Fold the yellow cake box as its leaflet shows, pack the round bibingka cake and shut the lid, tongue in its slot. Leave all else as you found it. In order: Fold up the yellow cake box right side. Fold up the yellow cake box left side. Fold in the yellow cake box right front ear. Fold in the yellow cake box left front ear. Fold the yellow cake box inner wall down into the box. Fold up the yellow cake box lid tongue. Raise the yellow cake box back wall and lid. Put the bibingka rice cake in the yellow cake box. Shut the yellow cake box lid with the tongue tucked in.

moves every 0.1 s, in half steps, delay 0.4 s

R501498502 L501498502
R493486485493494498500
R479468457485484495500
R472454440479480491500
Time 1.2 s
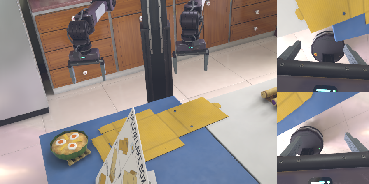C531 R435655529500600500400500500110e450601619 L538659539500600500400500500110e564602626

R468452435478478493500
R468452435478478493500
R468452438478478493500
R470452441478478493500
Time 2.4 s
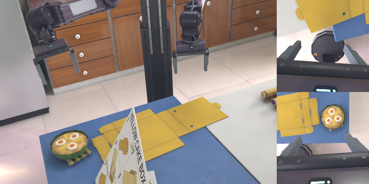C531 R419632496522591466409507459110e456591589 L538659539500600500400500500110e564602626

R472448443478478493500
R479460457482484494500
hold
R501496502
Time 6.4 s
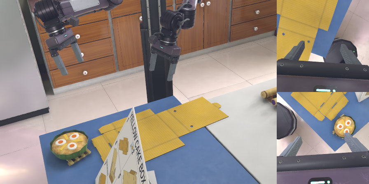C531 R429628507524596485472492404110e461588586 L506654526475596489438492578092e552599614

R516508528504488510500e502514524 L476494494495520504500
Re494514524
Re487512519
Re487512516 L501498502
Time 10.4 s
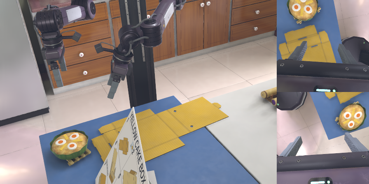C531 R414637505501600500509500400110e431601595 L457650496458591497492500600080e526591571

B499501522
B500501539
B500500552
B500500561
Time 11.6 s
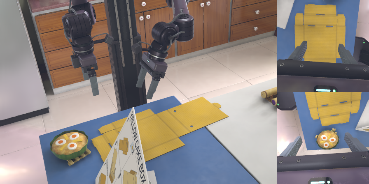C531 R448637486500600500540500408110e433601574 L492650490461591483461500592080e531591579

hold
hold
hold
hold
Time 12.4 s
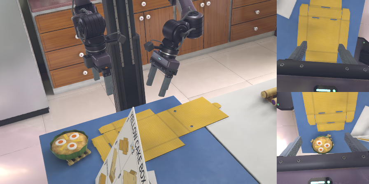C531 R456637484500600500545500411110e436601570 L500650492462591481455500589080e533591584

R501550502e497540497 L501550502e505538496
R501546504e497540497 L501546502e503538497
R501542504e499540496 L500540503e502538496
R501538502e500540494 L501538504e502538496
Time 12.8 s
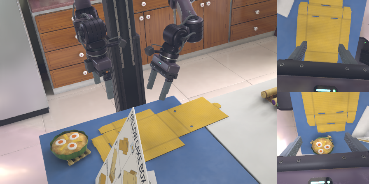C531 R456642484500600500545500411110e436604570 L500655492462591481455500589080e534595584

R501536502e500540494 L501538504e502538496
R501538502e500540494 L501538502e502538496
R500538503e502540496 L501538502e500538494
R500540503e502540496 L500538503e502538496
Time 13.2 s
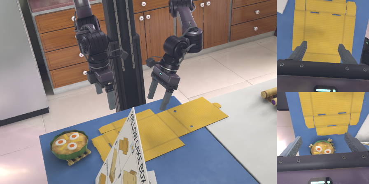C531 R456652484500600500545500411110e436613571 L500665492462591481455500590080e534604584

R500536503e500540494 L500536503e500538497
R500528503e502540493 L500530503e499538496
R501516502e503530492 L500516503e498528494
hold
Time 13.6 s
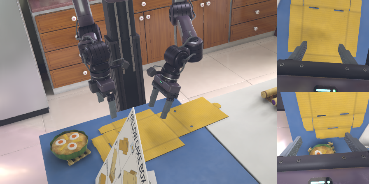C531 R456661484500600500545500411110e436622571 L500674492462591481455500589080e534613584

hold
hold
hold
hold
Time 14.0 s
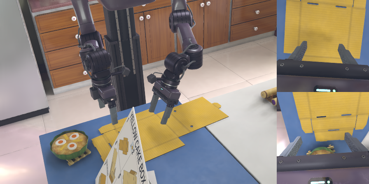C531 R456667484500600500545500411110e436631570 L500680492462591481455500589080e534621584

L489518499498500504495
L475536495495500510490
L469542495494500511500
L474538494495500510500
L483526496497500505500
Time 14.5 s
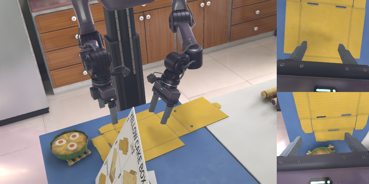C531 R456667484500600500545500411110e436631570 L500680492462591481455500589080e533621584

L494514500
L500508503
R501498504 L501508504
L501508504
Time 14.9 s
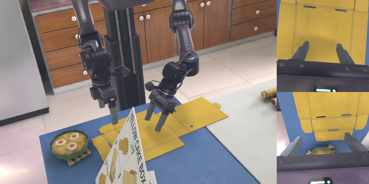C531 R456667484500600500545500411110e436631570 L494688490456587479456499590070e534621583

L501508502
L501504502
hold
hold
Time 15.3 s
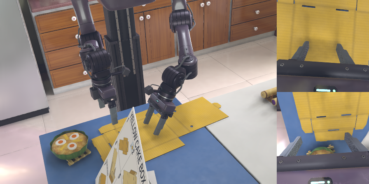C531 R456667484500600500545500411110e436631570 L493691490455587478456500590070e534621583

R519504497 L501502504
R537510494501500502500 L504502507
R546514492 L507502515
R546514492501500502500 L513502521
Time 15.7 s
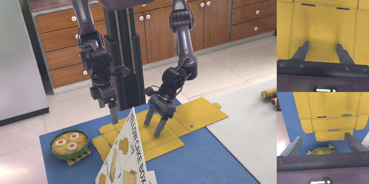C531 R456667484500600500545500411110e436631570 L493692490455587478455500590070e534620583

R544514493503500500500 L515502521
R544514493 L515502521
R544514493501502502500 L515502521
R544514493 L515502521
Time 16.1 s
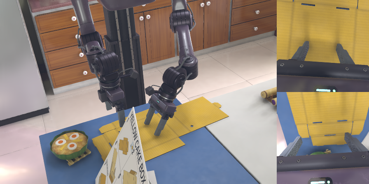C531 R464669483499600501545501411110e437630567 L494692491455587478456500590070e534621584

R544512493501500502500 L515502521
R544512493 L514502522
R544512493502500499500 L513502521
R544514493503500500500 L514502519
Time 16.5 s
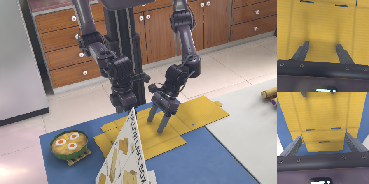C531 R474673481498600503545503411110e439629562 L497692495455587478455500590070e535623588

R543514492 L515502521
R543512492 L515504521
R544512493501500502500 L515504521
R542512493 L513504521
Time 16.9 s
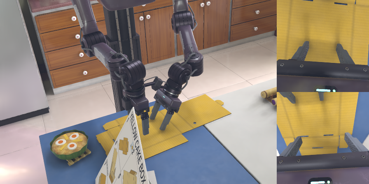C531 R482676479498600504545505411110e442627557 L499692498455586478455500589070e537625591

R526508496 L509504513
L504504507
hold
hold
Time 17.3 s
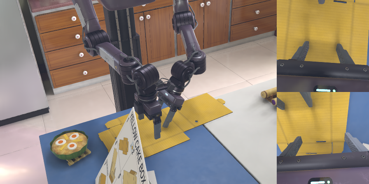C531 R493680477497600506545507411110e446623551 L502692502455586477455500589070e538626595

hold
hold
R498498501
hold
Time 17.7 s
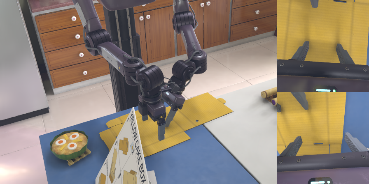C531 R495680476497600506545507411110e448622549 L503692503455586477455500589070e538627596

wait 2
R506510500
R510524496502502499500
R513528497 L501506504
R513526497
R511528498 L500508506
R510526496
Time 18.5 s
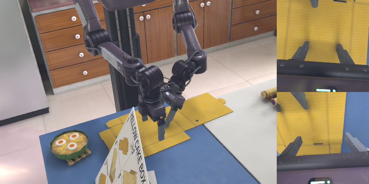C531 R495681476497600506545507411110e448622549 L503692503455586477455500589070e538627596

R507518499500502500500
R503510500
R500508500
R498508501
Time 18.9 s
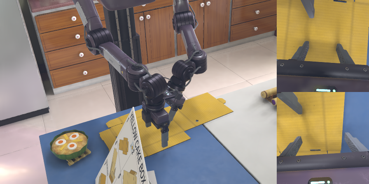C531 R498688475497600507544507410110e450620545 L503692503455586477455500589070e538627596

R498506504
R500506503
hold
hold
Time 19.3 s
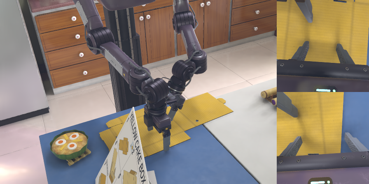C531 R499692474497600507543507410110e450619544 L503692503455586477455500589070e538627596

hold
R498498501500500500497
hold
hold
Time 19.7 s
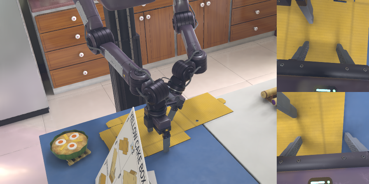C531 R499693475497600507543507410110e450618544 L503692503455586477455500589070e538627596

R501498502500500500509
R501498502500500500497
hold
hold
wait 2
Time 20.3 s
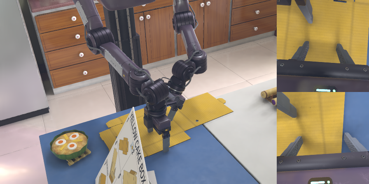C531 R499693474497600507543507410107e450618544 L503692503455586477455500589070e538627596

R500498503500500500497
hold
R498498501500500500497
hold
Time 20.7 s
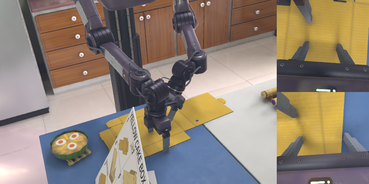C531 R499693474497600507543507410104e451618544 L503692503455586477455500589070e538627596

R500500503500500500497
R500500503
R498500504500500500497 L501508504
hold
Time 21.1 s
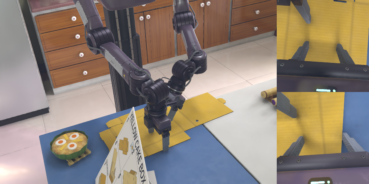C531 R499693474497600507543507410098e450618544 L503692503455586477455500589070e538627596

R497500505501500502497
hold
hold
hold
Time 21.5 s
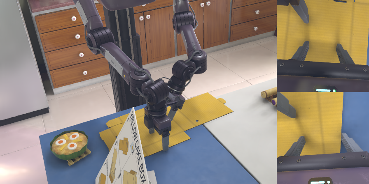C531 R499693474498600506543507410093e450618544 L503692503455586478456500590070e538627596

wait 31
R497498505
R497496505
R498494504500500500497
R501492502500500500496
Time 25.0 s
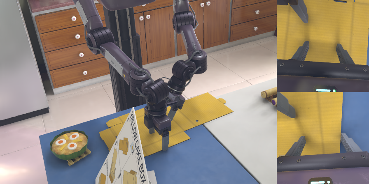C531 R499693474497600506543507410091e450618544 L503692503455586478456500590070e538627596

R500492500500500500509
R500490500
R498492501500500500497
R500492503
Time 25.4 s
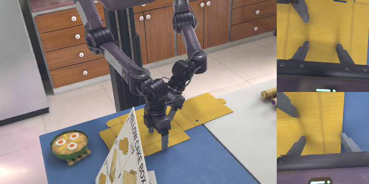C531 R499692475497600507543507410090e450619544 L503692503455586478456500590070e538627596

hold
hold
R500500500500500500497
hold
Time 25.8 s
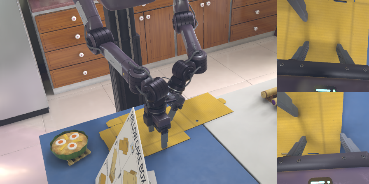C531 R499690475497600507543507410088e450619544 L503692503455586478456500590070e538627596

R500498500500500500497
hold
R500498503500500500497
hold
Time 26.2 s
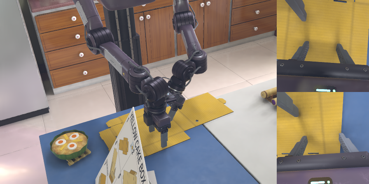C531 R499690474497600507543507410081e450619544 L503692503455586478456500590070e538627596

R501500502500500500497
R500500500
R498498501500500500497
R498498501
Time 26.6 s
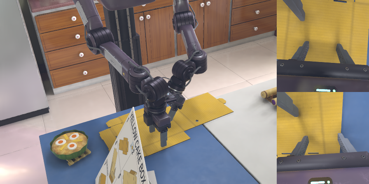C531 R499690475497600507543507410075e450619544 L503692503455586478456500590070e538627596

R498498501500500500497
hold
R501500502500500500497
R501500502
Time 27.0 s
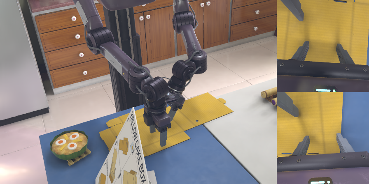C531 R499690474497600507543507410069e450619544 L503692503455586478456500590070e538627596

R501498502500500500497
hold
R498498501500500500497
hold
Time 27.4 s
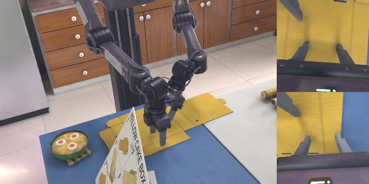C531 R499690474497600507543508410063e450619544 L503692503455586478456500590070e538627596

R498500501500500500497
hold
R500500503500500500497
hold
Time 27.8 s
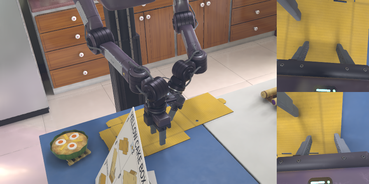C531 R499690474497600507543508410057e450619544 L503692503455586478456500590070e538627596

R501498502500500500497
R500498500
R498498501500500500497
hold
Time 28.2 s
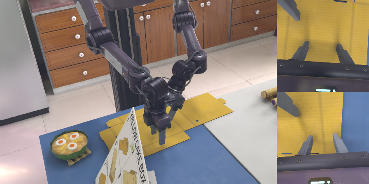C531 R499690475497600507543508410051e450619544 L503692503455586478456500590070e538627596

R501500502500500500497
hold
R500498500498500501497
R498498501
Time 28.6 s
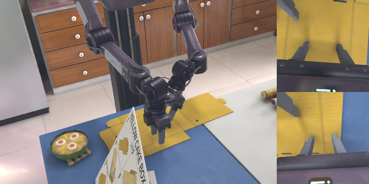C531 R499690475497600507543508410045e450619544 L503692503455586478456500590070e538627596

R498498501500500500497
R500500503
R500500503500500500497
R500498503500500500540
